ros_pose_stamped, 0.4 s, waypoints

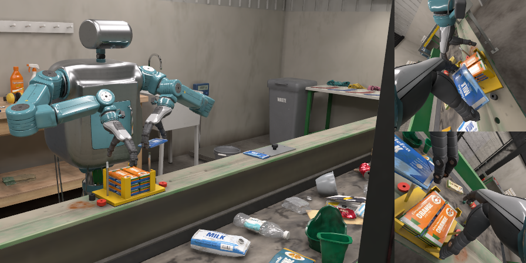R 435 -173 132, 2 -9 -100, 100 0 2, 96, tips 15 -26 115, 21 118 116, 4 119 117. L 427 -14 167, 9 0 -100, -28 96 -2, 96, tips 16 19 119, 22 -112 121, 4 -111 123. Base. Camera 1643 -1041 593, -68 70 -23, 71 70 3
right_pose: {position: {x: 0.4351, y: -0.1733, z: 0.1317}, orientation: {x: 0.708, y: 0.705, z: -0.026, w: 0.038}}
right_gripper: {position: 0.0960}
right_thumb: {thumb_x: 0.0154, thumb_y: -0.0260, thumb_z: 0.1150}
right_index: {index_x: 0.0210, index_y: 0.1180, index_z: 0.1161}
right_middle: {middle_x: 0.0039, middle_y: 0.1188, middle_z: 0.1170}
left_pose: {position: {x: 0.4269, y: -0.0139, z: 0.1674}, orientation: {x: -0.141, y: 0.989, z: -0.005, w: 0.046}}
left_gripper: {position: 0.0960}
left_thumb: {thumb_x: 0.0155, thumb_y: 0.0186, thumb_z: 0.1192}
left_index: {index_x: 0.0216, index_y: -0.1117, index_z: 0.1210}
left_middle: {middle_x: 0.0045, middle_y: -0.1110, middle_z: 0.1229}
base: {forward: 0.0000, left: 0.0000, turn_left: 0.000}

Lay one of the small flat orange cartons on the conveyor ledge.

right_pose: {position: {x: 0.4338, y: -0.1493, z: 0.0837}, orientation: {x: 0.706, y: 0.707, z: -0.027, w: 0.037}}
right_thumb: {thumb_x: 0.0155, thumb_y: -0.0258, thumb_z: 0.1145}
right_index: {index_x: 0.0210, index_y: 0.1199, index_z: 0.1161}
right_middle: {middle_x: 0.0039, middle_y: 0.1208, middle_z: 0.1170}
left_pose: {position: {x: 0.4347, y: 0.1063, z: 0.1474}, orientation: {x: -0.278, y: 0.960, z: 0.004, w: 0.043}}
left_thumb: {thumb_x: 0.0154, thumb_y: 0.0148, thumb_z: 0.1199}
left_index: {index_x: 0.0213, index_y: -0.1063, index_z: 0.1228}
left_middle: {middle_x: 0.0045, middle_y: -0.1070, middle_z: 0.1235}
base: {forward: -0.0001, left: -0.0002, turn_left: -0.001}
